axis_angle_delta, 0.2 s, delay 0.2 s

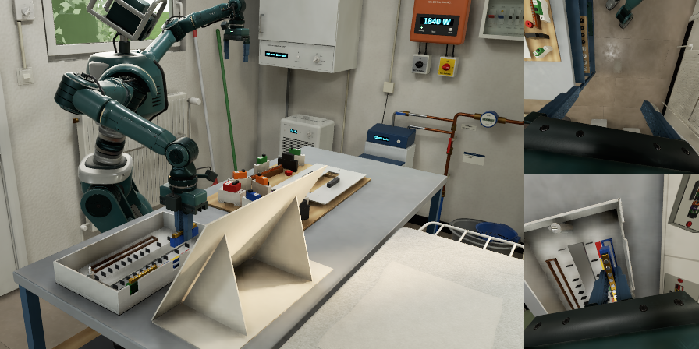R 213 -656 79, 0 0 -100, 75 -67 0, 13. L 447 343 392, 0 0 -100, -57 82 0, 110. Base. Camera 210 -1740 624, 16 93 -34, 99 -16 4

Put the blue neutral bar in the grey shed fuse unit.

right position: 0.0 0.0 -3.0; gripper: 0.7
left position: 0.0 0.0 0.0
base: 0.0 0.0 0.0
